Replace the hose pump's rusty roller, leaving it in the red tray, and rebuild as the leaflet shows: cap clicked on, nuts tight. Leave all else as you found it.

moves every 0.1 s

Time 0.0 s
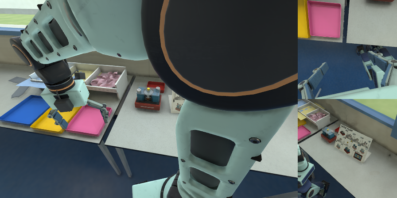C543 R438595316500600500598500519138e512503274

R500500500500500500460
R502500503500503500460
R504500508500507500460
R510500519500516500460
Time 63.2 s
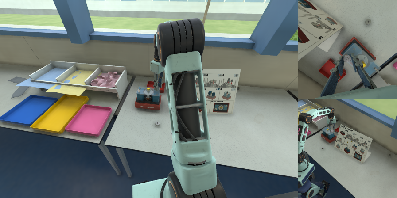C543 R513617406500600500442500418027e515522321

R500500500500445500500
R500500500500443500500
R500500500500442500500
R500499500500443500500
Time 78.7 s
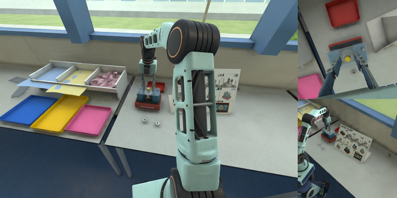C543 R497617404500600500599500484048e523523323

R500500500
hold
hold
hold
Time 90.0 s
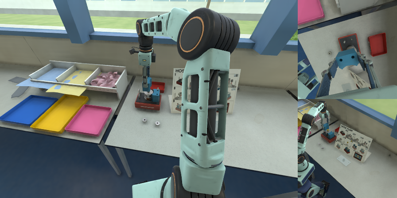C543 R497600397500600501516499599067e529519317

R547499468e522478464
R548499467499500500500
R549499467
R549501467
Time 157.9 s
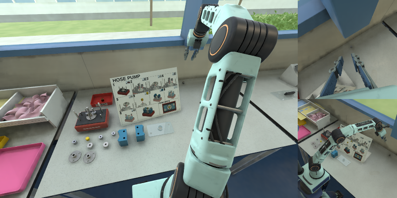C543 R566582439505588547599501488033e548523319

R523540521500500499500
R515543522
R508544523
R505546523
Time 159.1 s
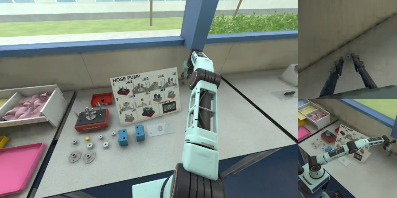C543 R576638465506588547599500488033e553568347

R500508505
hold
hold
hold
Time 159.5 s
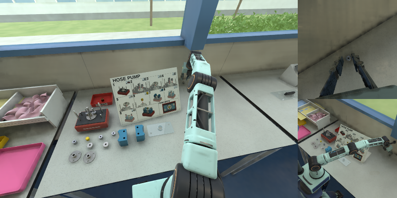C543 R576640467506588547599500488033e553571348

R501505500
R501511500
R500518500500499500500
R500520501
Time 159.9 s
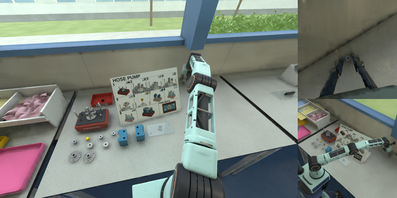C543 R576644467506588547599500488033e553572349

R500517501
R500510500
R500504500
R500502500
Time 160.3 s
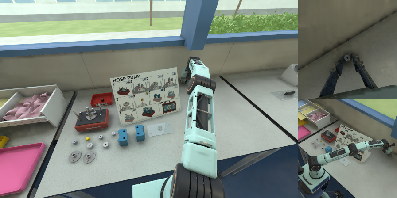C543 R576649467505588547599500489033e553575349

hold
hold
hold
R500500500500500500477
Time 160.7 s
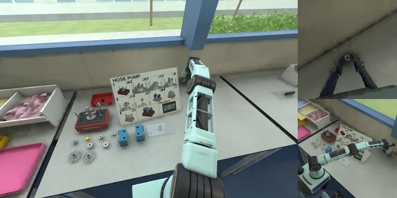C543 R576649467505588547599500489033e553575349

hold
hold
hold
hold
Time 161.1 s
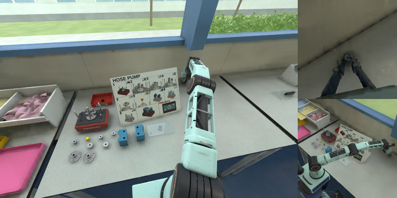C543 R576649467505588547599500489018e553575349

hold
R500496500
R500490500
R500485500
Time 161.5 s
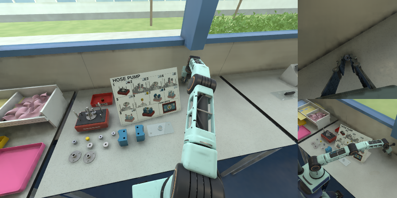C543 R576647467505588547599500489018e553574349

R500483500
R500487500
hold
R500499500
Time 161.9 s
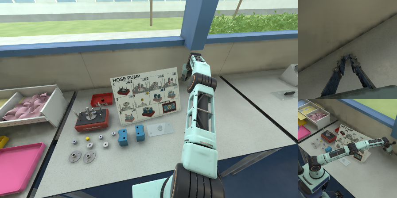C543 R576643467505588547599500489018e553572348

hold
hold
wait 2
R499500500e493498502
Re489498503
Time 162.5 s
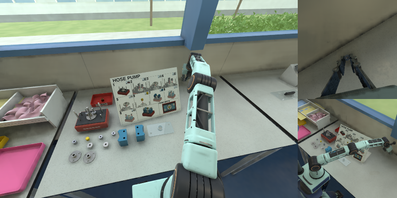C543 R576643467505588547599500489018e552572349

R499499501e488500503
Re491502503
Re492501502
Re491501502
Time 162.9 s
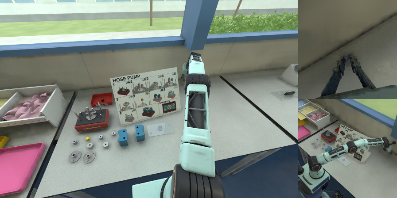C543 R576643467506588547599500488018e548572350

R499499500
Re491502502
Re489503502
Re491504502
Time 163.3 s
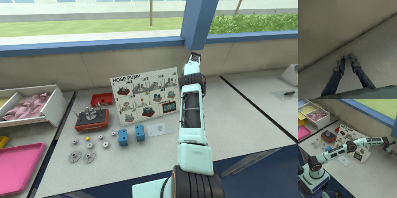C543 R576642467506588547599500488018e544573351

R500501500e492505502
Re492506503
R500498498
R501494491
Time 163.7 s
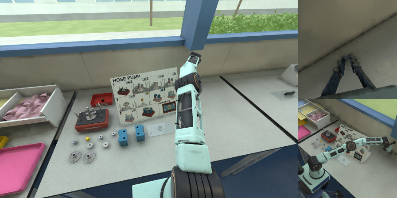C543 R576643467506588547599500488018e541574352

R503487481
R504480468e475450486
R505474457500500500500e475443479
R506470449
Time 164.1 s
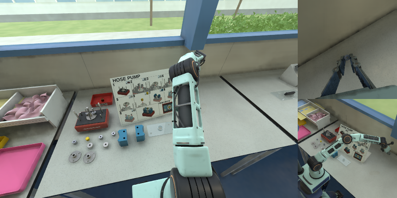C543 R578634454506587549599500488018e531553346

R506471446
R506471446
R505471446
R503471446e492460463
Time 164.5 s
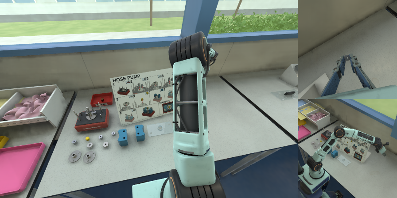C543 R580621431506587549599499488018e527530330

R498471446e491462460
R489473448498499501500e490465456
R481476449
R471479452498498500500
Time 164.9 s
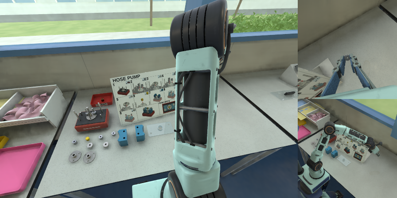C543 R576609409505587549599500490018e522514310

R462482455498498500500
R455486460498497501500
R451489466499497501500
R449492471499497500500
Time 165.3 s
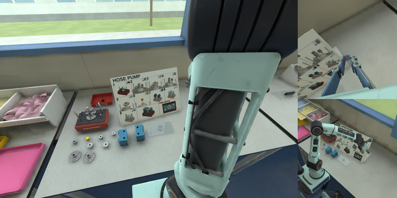C543 R557603391503587549600500494018e522504285

R446495474498497500500
R444497477498497500500
R442497480499497500500
R442497483500497500500
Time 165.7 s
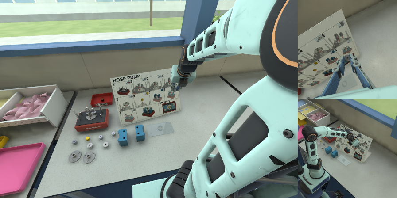C543 R532601381501588548600499499018e533502268

R442499485500497500500
R441500485500496501500
R440501485500496501500
R439501485499496501500
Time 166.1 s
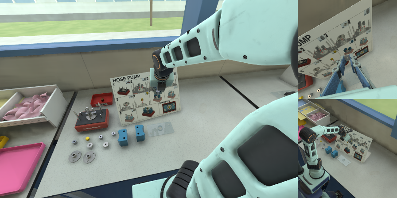C543 R507601374499587548600500504018e533502265

R439501486499497500500
R440500486500497500500
R440501486500496501500
R440502486500496501500
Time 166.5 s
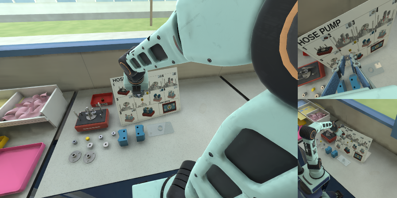C543 R481601368497588548600499508018e527501268

R440504486500496501500
R440504487500497501500
R440505488500497501500
R439506488500497500500e465506510
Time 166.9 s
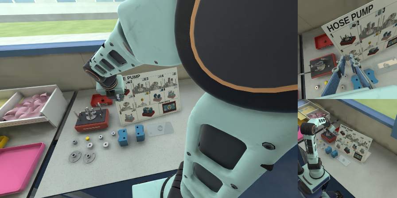C543 R455603362494588547599500513018e515503273

R440507488500497500500
R440507488500497501500
R442509490501497501500
R443510491
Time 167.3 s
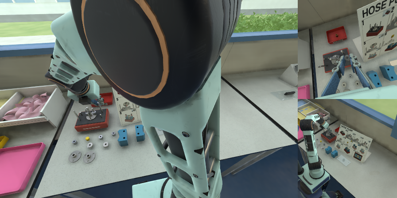C543 R429607356493588547599499517018e499507277

R449509492500498501500
R464506494500498501500
R479503496
R491501498
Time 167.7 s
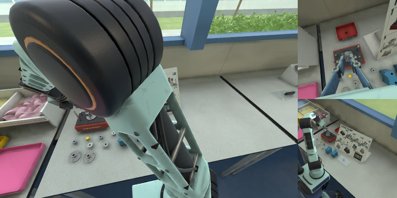C543 R413610354492588547598500519018e488512279

hold
hold
hold
R501506499
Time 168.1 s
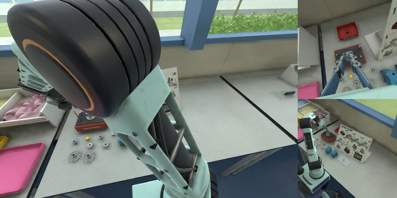C543 R412610354491588547598500519018e487512279

R501513499
R501518500
R500519500
R500516500
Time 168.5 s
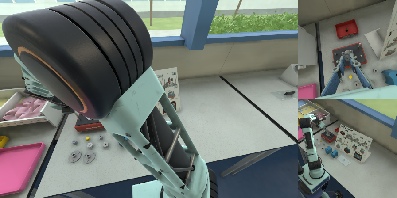C543 R412617353491588547598500519018e485513280

R500512500
R500512500
R501518501
R500523501
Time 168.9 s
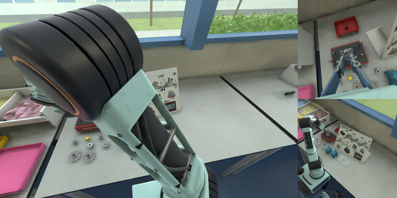C543 R412623353491588547598500519018e482515280

R500523501
R500520501
R500514501
R500507501
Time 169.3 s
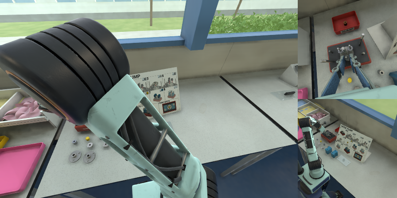C543 R412632353491588547598500519018e478518281

R500504501
hold
hold
hold
R500500501500500500514
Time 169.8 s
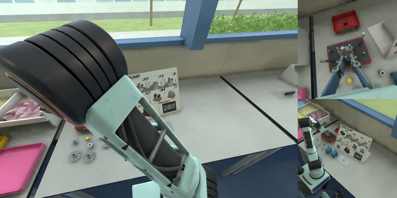C543 R412632353491588547598500519019e478518281

hold
hold
hold
R500498500
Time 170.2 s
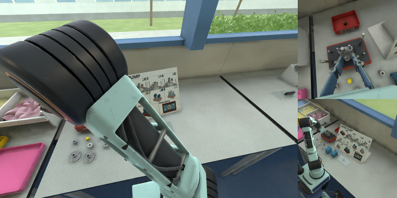C543 R412632353491588547598500519033e478518281

R500492500
R500484500
R500475499
R500468499
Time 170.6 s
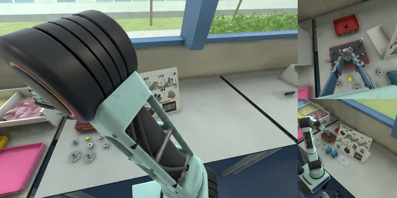C543 R412624353491588547598500519033e481516281

R500464500
R501466499500500500496
R502471493498500499500
R504479482495500498500
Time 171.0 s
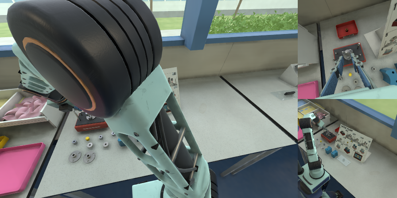C543 R413611351491589545598500519029e488512279

R506487467490500498500
R509494453486500498500
R511502446483501497500
R511508443482500496500
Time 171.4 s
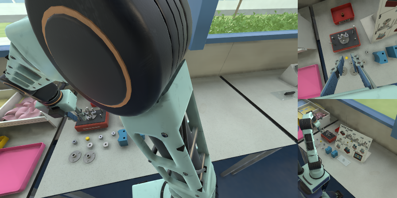C543 R417609331495596526598501519029e494509277

R511518445483500496500
R510527448484500497500
R508538457487500497500
R506546467490500498500
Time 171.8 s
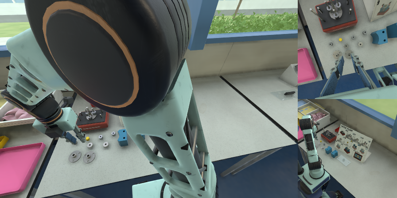C543 R421621311499600506598500519029e494508277

R505551478492500498500
R503548487495500499500
R501536494
R500522498
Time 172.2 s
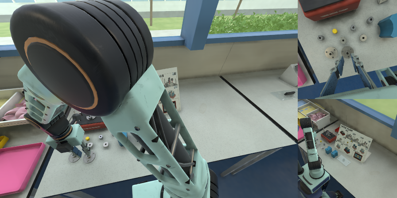C543 R422639306500600500598499519029e486513280

R501510500
hold
R500500500
hold
hold
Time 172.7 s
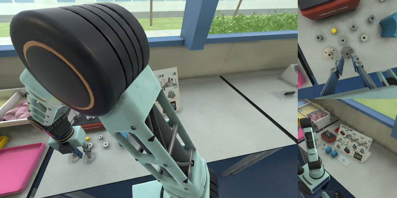C543 R422641306500600500598500519029e485514281

hold
R500507500
R501515500500501500500
R501518500
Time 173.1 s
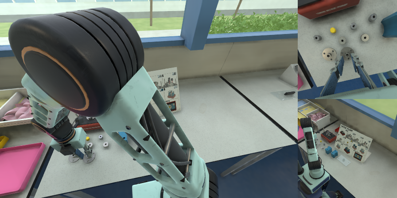C543 R422645306500600500598500518029e483515282

R501515500
R500510499
R500505500
R500502500
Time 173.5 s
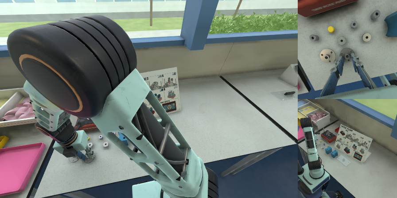C543 R422649305500600500598500518029e481516283

hold
hold
R500500500500500500479
hold
hold
